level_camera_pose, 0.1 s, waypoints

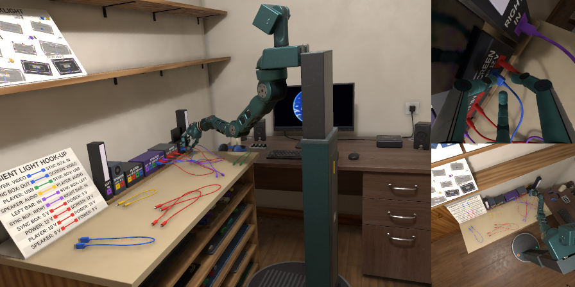R -223 541 2101, -51 83 23, 77 56 -32, 31, tips 0 -21 152, 23 13 154, -21 12 153. Base. Camera 1426, -2 25 97, 100 9 0
R444635775449583523577556468031t500500500i500500500m500500500 B500500500

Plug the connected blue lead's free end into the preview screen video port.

R448628774449582524576556468029i499499499m502499500 B500500499
